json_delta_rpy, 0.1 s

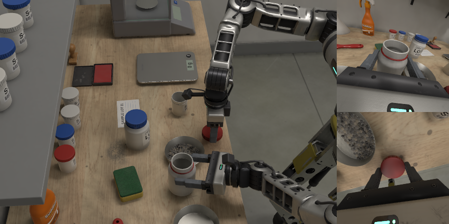R 443 -20 938, 0 0 -100, -9 -100 0, 63. L 551 165 989, 94 -30 -15, -30 -95 0, 74. Camera 629 915 1959, -4 -71 -71, -100 6 -1

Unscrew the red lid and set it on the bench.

{"right": {"position": {"x": -0.5, "y": 0.6, "z": -4.5}, "grip": 0.47}, "left": {"position": {"x": 3.6, "y": 0.8, "z": -3.7}, "grip": 0.56}}
